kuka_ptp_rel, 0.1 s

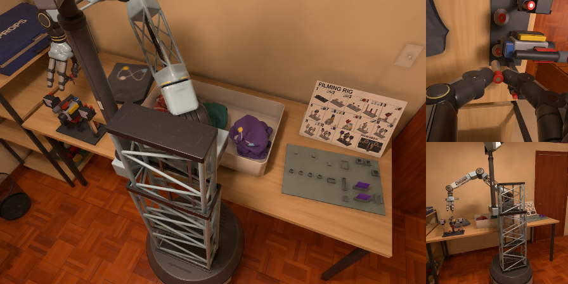R joints -45 45 43 86 -24 61 -88, 249 714 313, -14 1 -99, -99 1 14, 8, tips 0 -16 176, 30 99 175, 0 15 178, -30 106 171. Torso joints 581. Base. Camera -507 -310 1181, 57 22 -79, 36 -93 0

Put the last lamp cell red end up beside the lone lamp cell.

PTP_REL {A1 -2.67, A2 1.80, A3 -0.38, A4 -3.71, A5 -0.39, A6 1.52, A7 0.96}
GRIP(0.0)
